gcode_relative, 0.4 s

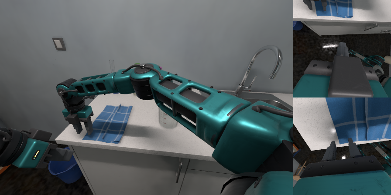R 583 -71 42, 0 0 -100, -69 -72 0, 40. L 421 -1 119, 15 -52 -84, -84 -51 17, 0. Camera 112 -56 438, 68 -53 -51, -62 -79 0

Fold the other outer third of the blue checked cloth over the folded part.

T1 G91 G1 X2.8 Y-1.5 Z-24.8
